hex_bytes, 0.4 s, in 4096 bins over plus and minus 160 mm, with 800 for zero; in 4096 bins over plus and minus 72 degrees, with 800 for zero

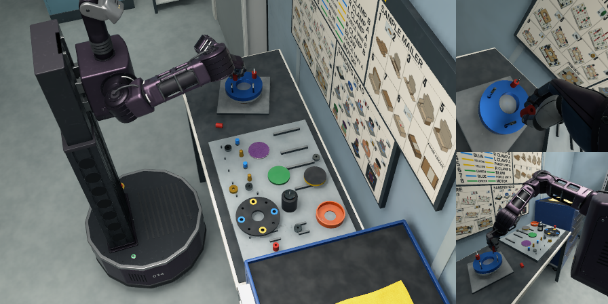R -69 1425 1495, 0 100 -1, 96 0 27, 12, tips 12 26 105, 20 49 106, 5 51 106, -9 36 49, -18 34 45. Base. Camera 1577, -5 78 62, 100 7 0

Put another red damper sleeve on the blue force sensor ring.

A558738258048057E1FFF800800800800800800800800800800800800800800800800800800
